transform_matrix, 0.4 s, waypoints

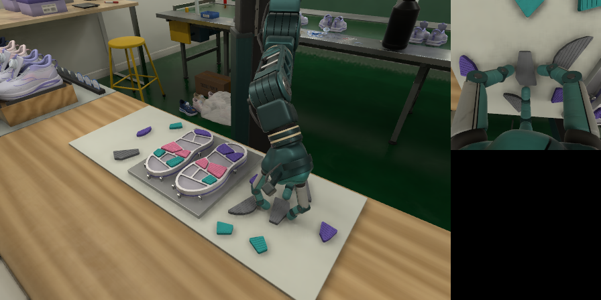R 544 -154 848, 0 0 -100, -95 -31 0, 47, tips 0 -32 153, 27 16 153, -27 16 152. Base. Camera 934 -347 1300, -79 15 -59, 19 98 -1
matrix: 0.315 -0.949 -0.004 0.544 -0.949 -0.315 0.003 -0.154 -0.004 0.002 -1.000 0.848; gripper: 0.047; thumb: 0.000 -0.032 0.153; index: 0.027 0.016 0.153; middle: -0.027 0.016 0.152
base: 0.000 0.000 0.000

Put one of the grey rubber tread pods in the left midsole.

matrix: 0.305 -0.952 -0.002 0.544 -0.952 -0.305 0.003 -0.154 -0.004 0.001 -1.000 0.844; gripper: 0.046; thumb: 0.000 -0.031 0.153; index: 0.026 0.015 0.152
